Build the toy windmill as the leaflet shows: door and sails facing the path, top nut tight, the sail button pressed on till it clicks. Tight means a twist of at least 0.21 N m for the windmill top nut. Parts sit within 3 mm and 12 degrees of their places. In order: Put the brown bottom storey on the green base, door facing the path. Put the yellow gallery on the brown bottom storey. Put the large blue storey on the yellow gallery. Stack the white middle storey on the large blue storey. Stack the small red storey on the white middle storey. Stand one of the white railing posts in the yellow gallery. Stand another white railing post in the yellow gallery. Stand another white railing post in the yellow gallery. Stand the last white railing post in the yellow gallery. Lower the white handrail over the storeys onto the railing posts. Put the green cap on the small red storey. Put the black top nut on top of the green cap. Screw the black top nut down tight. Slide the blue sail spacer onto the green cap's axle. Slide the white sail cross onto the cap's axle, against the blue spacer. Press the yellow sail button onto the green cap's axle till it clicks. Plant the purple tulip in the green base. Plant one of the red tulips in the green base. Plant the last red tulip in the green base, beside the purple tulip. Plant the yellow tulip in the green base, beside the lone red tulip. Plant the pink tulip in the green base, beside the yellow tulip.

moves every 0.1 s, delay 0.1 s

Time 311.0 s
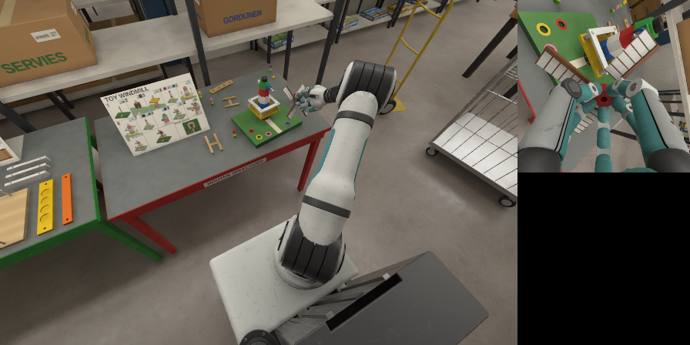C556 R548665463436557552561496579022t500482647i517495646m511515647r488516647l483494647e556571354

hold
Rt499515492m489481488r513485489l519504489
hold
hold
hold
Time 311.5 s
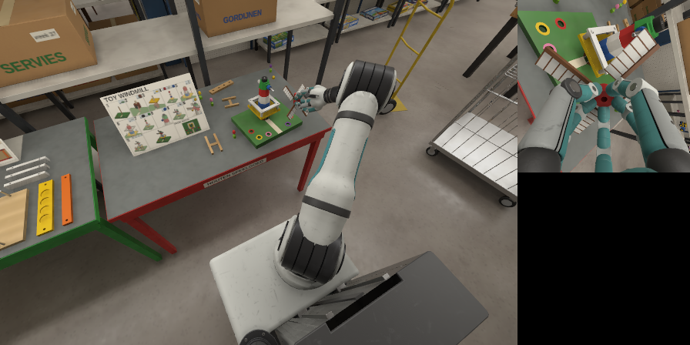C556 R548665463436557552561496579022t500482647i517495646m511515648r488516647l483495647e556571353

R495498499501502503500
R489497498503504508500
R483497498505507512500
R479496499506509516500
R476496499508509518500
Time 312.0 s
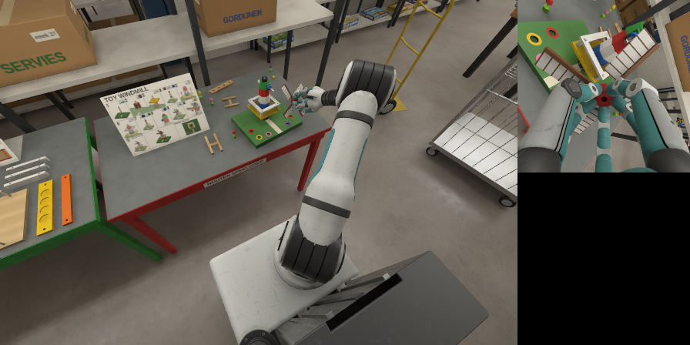C556 R544664463434548558566499575022t500482647i517495646m511515648r489516647l483495646e555570353

R475497498509509519500
R476498496509510519500
R480498494510510518500
R486498492511510515500
R492498493510508512500
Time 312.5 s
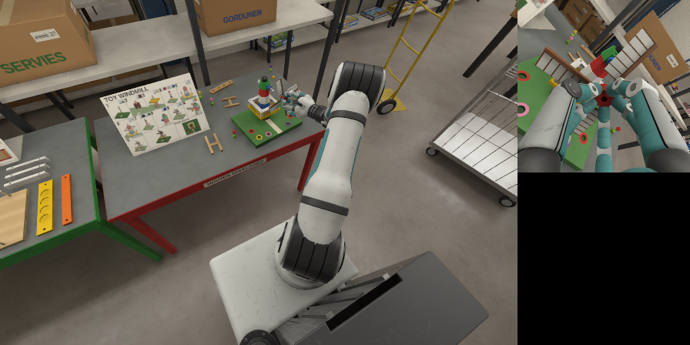C556 R532662462435515575576513564022t500482647i517495646m511515648r489516647l483495646e552573356

R492499500506505507500t500510494i484503491m486486488r509487491l517507490
R491499508i484504490r508487492l516507490
R493499507
R497499501m486487489r508488492
hold
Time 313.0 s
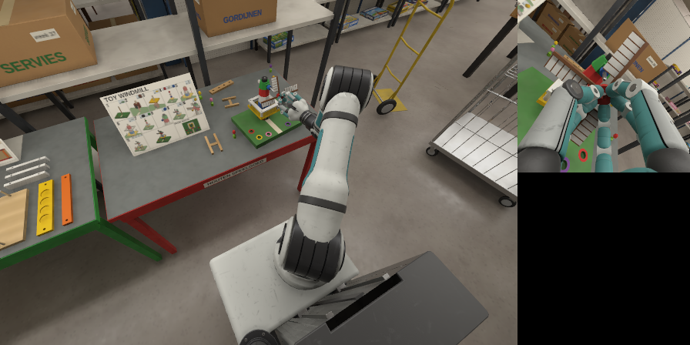C556 R528662464441501581580516558015t500486646i516496646m512511647r491513645l484494646e549577358

hold
hold
hold
R500498500502498498500
R499498500503496495500
R499498501505494492500
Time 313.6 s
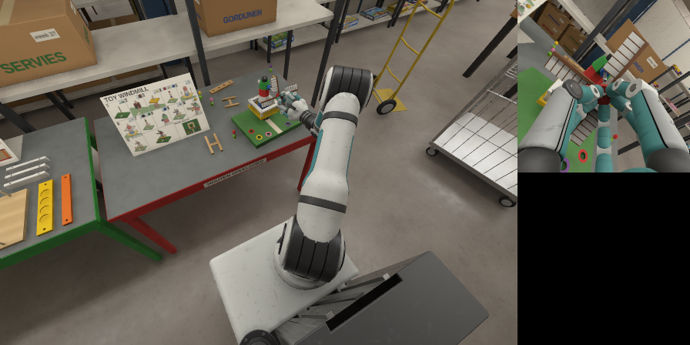C556 R528662464440500580579515559015t500486646i517496646m512511647r491513645l484494646e549577359

R499498503507493490500
R499498503508492489500t500512493l516506491
R498498503508492489500
R498498503509491490500
R499498503510491491500
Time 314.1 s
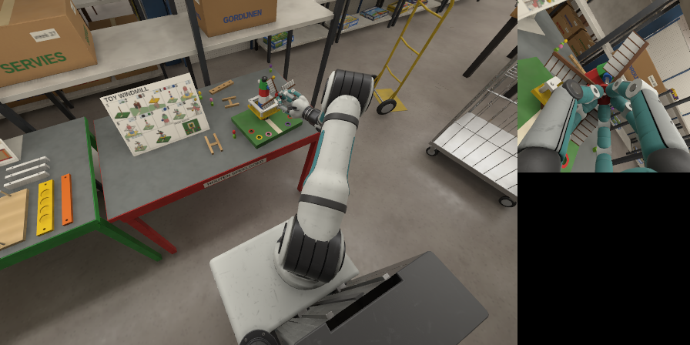C556 R527662466430503572571493570015t500486646i517496646m512511647r491513645l484494646e551580359

R499499503510492492500
R499498503511492493500
R498498503510493494500
R498498503509494495500
R497498503506496496500
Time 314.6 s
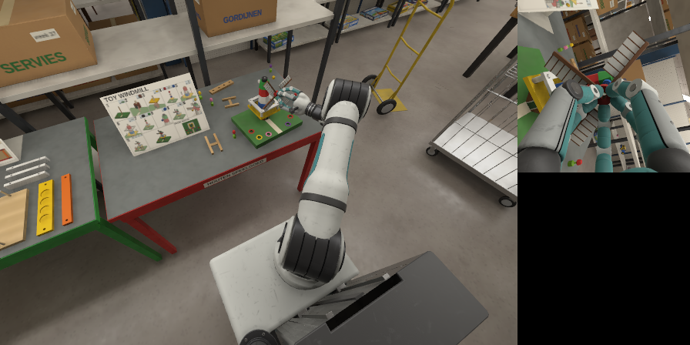C556 R526661468420502560557469576015t500486646i517496646m512511647r491513645l484494646e553587362

R497499503504498498500m486488490r508489493l516505491
R498499501502499499500
hold
hold
hold
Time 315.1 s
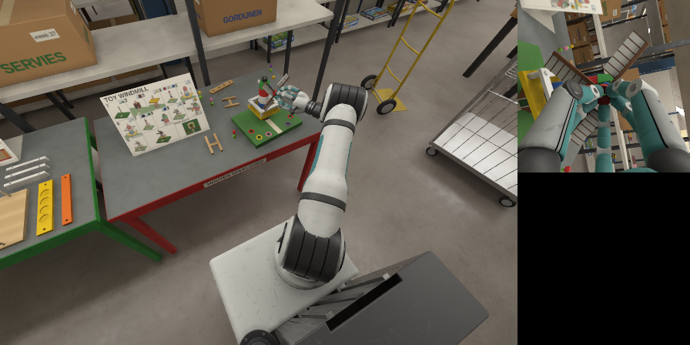C556 R525661469418501557552462576015t500486646i516496646m512512647r491513645l484494646e553591363

R499498499
hold
R499498498
R499498498
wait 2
Rt500513492i483505489m487488490l516504491
R499498501
R499499503
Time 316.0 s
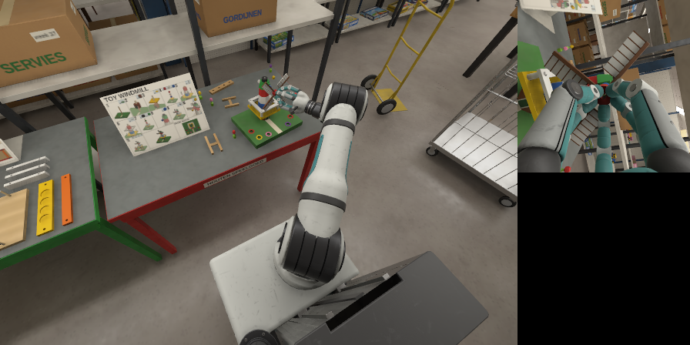C556 R525661469418501557552462576015t500486646i516496646m512512647r491513645l484493646e553590363

R499499503
R498498502
hold
R498499500
R498499500
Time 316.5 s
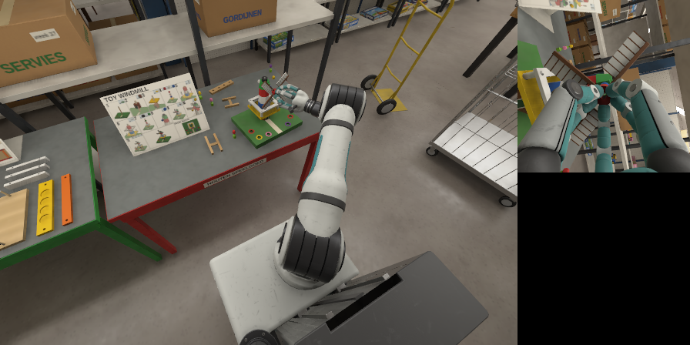C556 R524661471418501557552462576015t500486646i516496646m512512647r491513645l484493646e553591363

R498499501
R497499502
R496498503
R496498503
R496498503
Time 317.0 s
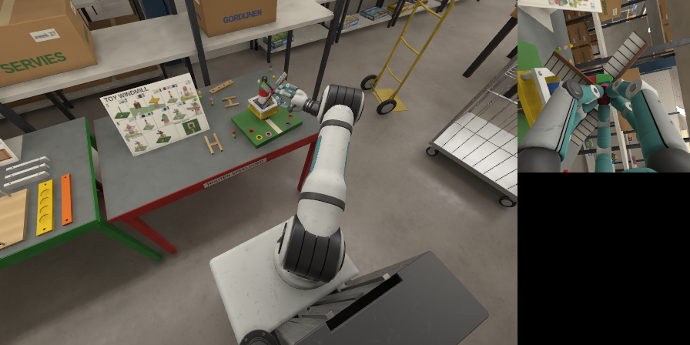C556 R523661473418501557552462576015t500486646i516496646m512512647r491513645l484493646e552592364

R496498503
R496498503
R496498503
R497498502
Rt501514491m488488491r508489493
